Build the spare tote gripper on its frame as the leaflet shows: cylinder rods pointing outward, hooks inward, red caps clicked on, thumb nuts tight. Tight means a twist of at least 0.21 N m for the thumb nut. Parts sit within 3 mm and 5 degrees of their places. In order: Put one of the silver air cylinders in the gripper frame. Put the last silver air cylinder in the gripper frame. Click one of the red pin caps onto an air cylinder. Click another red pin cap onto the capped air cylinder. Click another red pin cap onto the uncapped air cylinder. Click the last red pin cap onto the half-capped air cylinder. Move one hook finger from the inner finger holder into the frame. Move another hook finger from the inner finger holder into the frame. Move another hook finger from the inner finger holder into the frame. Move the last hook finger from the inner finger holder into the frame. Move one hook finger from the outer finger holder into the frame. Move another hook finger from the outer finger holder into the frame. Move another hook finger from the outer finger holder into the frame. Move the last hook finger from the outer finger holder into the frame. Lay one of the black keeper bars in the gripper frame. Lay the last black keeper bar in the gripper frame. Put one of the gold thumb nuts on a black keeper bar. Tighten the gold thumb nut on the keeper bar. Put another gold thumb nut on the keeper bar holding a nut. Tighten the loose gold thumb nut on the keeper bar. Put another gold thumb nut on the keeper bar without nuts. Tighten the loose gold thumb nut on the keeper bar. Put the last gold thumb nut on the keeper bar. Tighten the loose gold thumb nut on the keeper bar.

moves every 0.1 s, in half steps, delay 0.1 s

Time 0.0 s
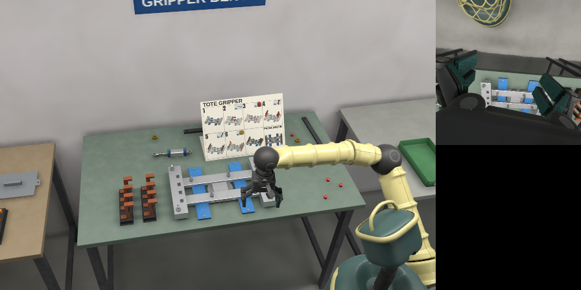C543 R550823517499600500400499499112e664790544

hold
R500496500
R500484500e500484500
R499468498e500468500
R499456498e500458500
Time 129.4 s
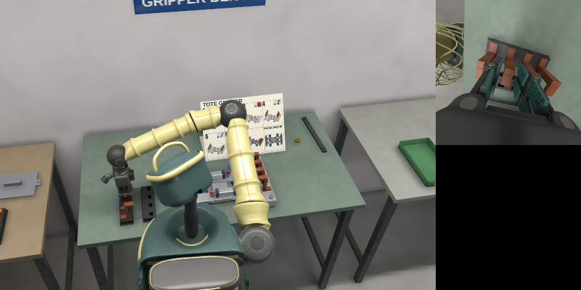C543 R410867560500600500480500598032e521779592

R502528499
R502518499
hold
R499502498
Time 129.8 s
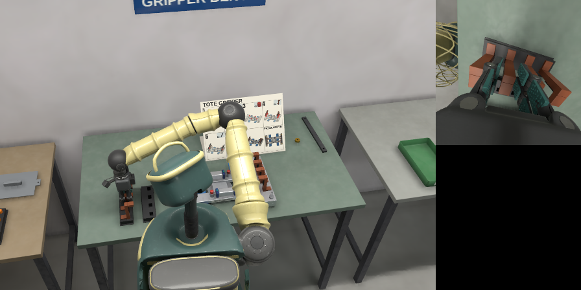C543 R410873560500600500480500598032e520782594

R499500498501498502478
hold
R500500500500500500500
hold
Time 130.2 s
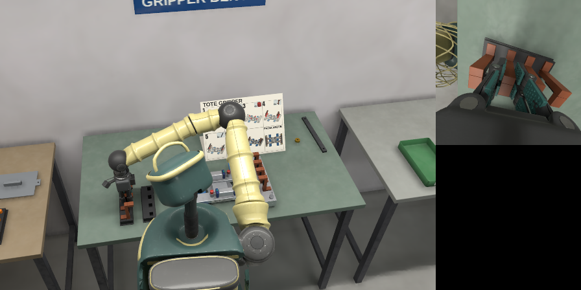C543 R410873560500600500479500598019e520782594

hold
hold
R500472500
R500446500
R500438500
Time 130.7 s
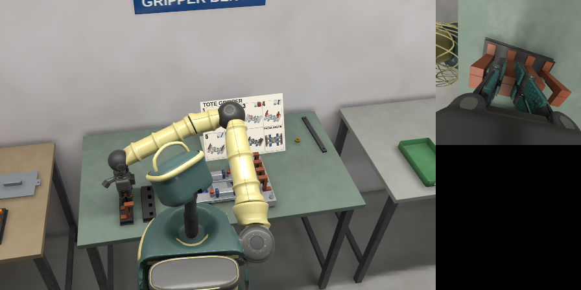C543 R410871560500600500480500598019e520781593

R500450500
R498470501
hold
hold
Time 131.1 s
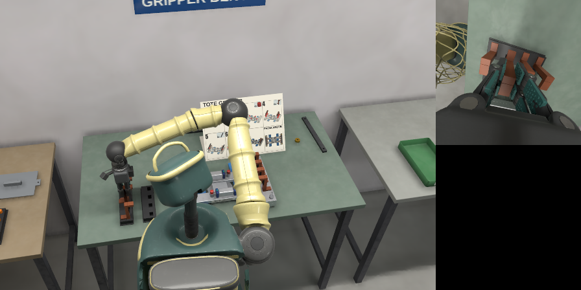C543 R410860560500600500480500598019e522777591

hold
hold
R533496503e533502507
R569492506e567498509
R596488511e596494507
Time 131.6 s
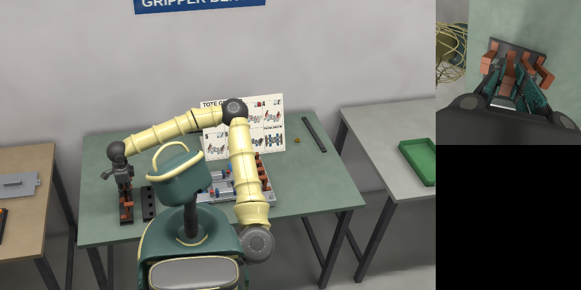C543 R413860560500600500480500598019e525777592

R609488513e610494502
R616488512e618496496
R616488512e619500492
R616488512e621504487
